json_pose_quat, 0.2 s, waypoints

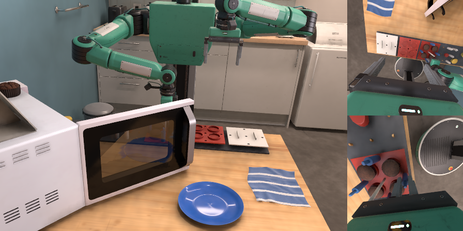R 448 -27 55, -2 0 -100, -100 -1 2, 17. L 548 183 359, 0 0 -100, 0 -100 0, 110. Base. Camera 1708 94 634, -91 -6 -41, -9 100 4
{"right": {"position": [0.448, -0.027, 0.055], "rotation": [0.009, 0.711, -0.703, -0.008], "gripper": 0.017}, "left": {"position": [0.548, 0.183, 0.359], "rotation": [0.000, 1.000, 0.001, -0.001], "gripper": 0.110}, "base": [0.000, 0.000, 0.000]}

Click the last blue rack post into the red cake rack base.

{"right": {"position": [0.448, -0.026, 0.054], "rotation": [0.009, 0.711, -0.703, -0.007], "gripper": 0.000}, "left": {"rotation": [0.000, 1.000, 0.001, 0.000]}, "base": [0.000, 0.001, 0.000]}
